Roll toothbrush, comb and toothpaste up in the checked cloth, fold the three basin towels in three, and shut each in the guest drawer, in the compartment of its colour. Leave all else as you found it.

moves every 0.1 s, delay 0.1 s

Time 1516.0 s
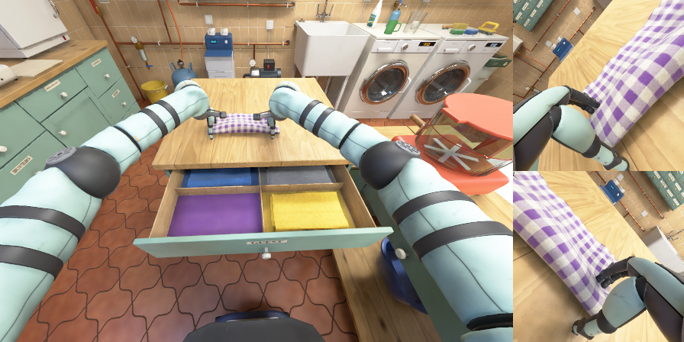C551 R517601380497600503501497600061t513503604i518576605m504577605e562557298 L458601386499600501504501400078t512506605i518415605m504415605e429557293 E497534

Lt501500500m500500501
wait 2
Rt501498500
Rt500501500i500499500 Lt500496500i500505500m500504500
Rt500506500i500496500m500498500 Lt500495501i500503501m500501500
Rt501513500i500492500m500496500 L500501498t500488502i500506501m500504500
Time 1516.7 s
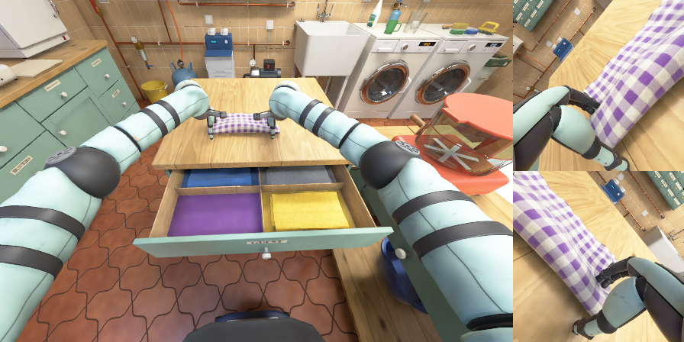C551 R517600380497600502501498600061t512503604i518576605m504577605e562557298 L458601386499600501504501400076t513506604i518418606m504416605e429557293 E497534

Rt501520499i499488500m500493500 Lt501480502i500510501m500506500
Rt501520499i499489500m500493500 Lt501480501i500511501m500507500
Rt500498500i500503500m500499500 Lt501482501
R500502501t500489500i501508500m500502500 Lt501485500i500505500m500503500
Rt500485500i501509500 Lt500490499i500502499
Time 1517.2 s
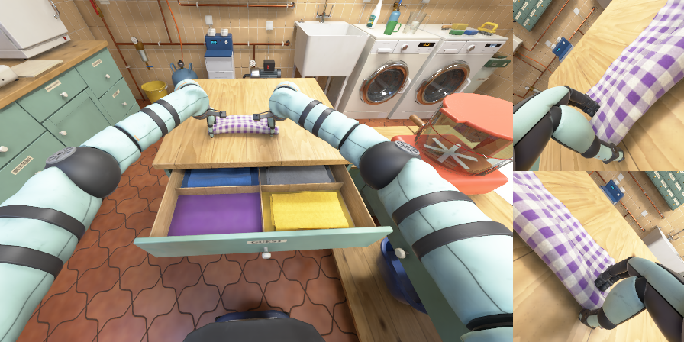C550 R517601380497600503501497600040t513516604i517567606m504571605e562558298 L458600386499600501504501400056t513495606i518428607m504423605e429557294 E497534

Rt500485500i500504500 Lt500494499i500499499
Rt500487500i500501500 L500503500t500497499i500496499
Rt500489499 Li500498499m500502499
Rt500491499 Lt500498500m500502500
Rt500503500i500496500m500497500 Li500500499
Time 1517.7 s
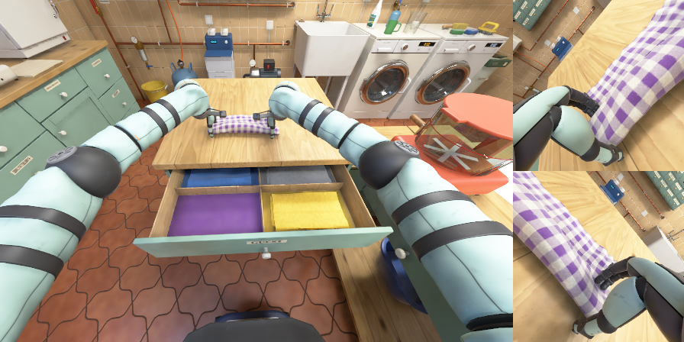C550 R517601380497600503501497600058t513503604i518574606m504573605e561557298 L458600386499600500504500400055t512495605i518428606m504425605e430556294 E497534

Rt500506501i500498500m500499500 Lt501500500i500498500m500499500
R501502499t500514501i500494500m500497500 L500502498t500502500i500497500
Rt501521499i500491499m500495499 Lt500503500i500497500m500498500
Rt501522498i500491499m500494499 L500502499i500498500
Rt501521498i500492499m500494499 Lt500504499
